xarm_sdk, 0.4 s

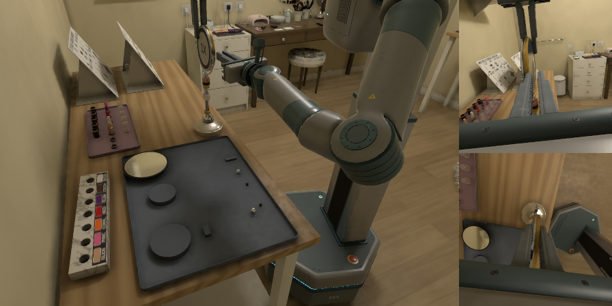R 547 -155 361, 0 1 -100, -95 -30 0, 13. L 481 -22 324, 38 -92 0, -92 -38 4, 10. Base. Camera 561 920 614, -9 -81 -58, -99 11 0
right.set_servo_cartesian([546.7, -154.9, 360.6, -179.8, 0.3, -72.5])
right.set_gripper_position(87)
left.set_servo_cartesian([480.7, -22.5, 324.0, 90.3, -87.5, 22.1])
left.set_gripper_position(68)
base.move(0.0, 0.0, 0.0)

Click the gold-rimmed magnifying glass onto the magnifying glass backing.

right.set_servo_cartesian([546.4, -155.7, 360.0, -180.0, -0.1, -72.4])
right.set_gripper_position(0)
left.set_servo_cartesian([480.0, -23.7, 323.6, 90.7, -87.5, 21.7])
base.move(0.1, -0.1, 0.0)
